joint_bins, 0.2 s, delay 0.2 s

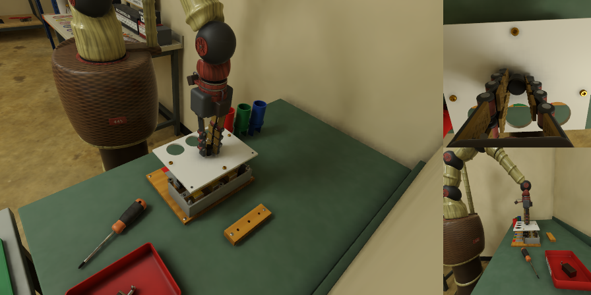R joints -22 19 35 87 0 39 5, 561 216 143, -1 0 -100, 29 -96 0, 23. Torso joints 300. Base. Camera 1033 8 581, -68 36 -64, 40 91 9

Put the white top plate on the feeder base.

128 129 129 128 128 126 128 24 128 128 128 128
